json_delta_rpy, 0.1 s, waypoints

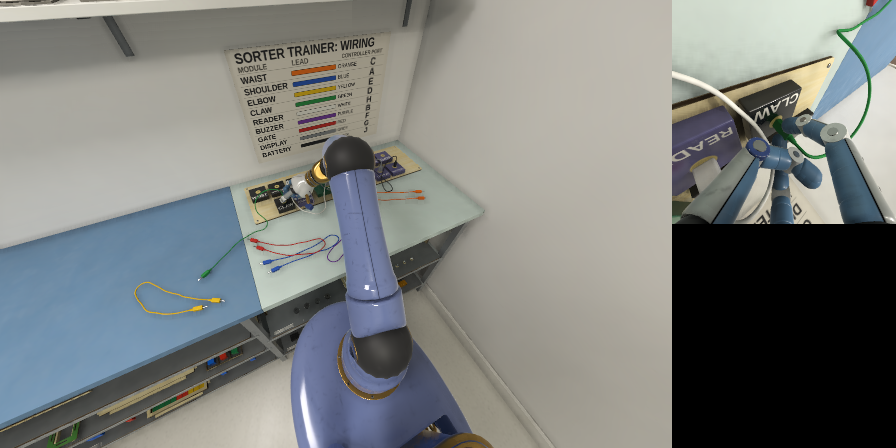R 670 19 46, 40 64 -66, 33 57 75, 17, tips 0 27 99, 11 0 143, -12 0 143. Base. Camera 10 118 654, 57 -28 -77, -44 -90 0

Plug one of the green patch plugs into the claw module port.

{"arm": {"position": {"x": -0.1, "y": 0.0, "z": 1.3}, "rotation": {"roll": -0.3, "pitch": 0.7, "yaw": 0.1}, "grip": 0.18, "index": {"index_x": 6.1, "index_y": 3.6, "index_z": -1.1}, "middle": {"middle_x": -6.0, "middle_y": 3.6, "middle_z": -1.1}}, "base": {"forward": 0.0, "left": 0.6, "turn_left": 0.0}}
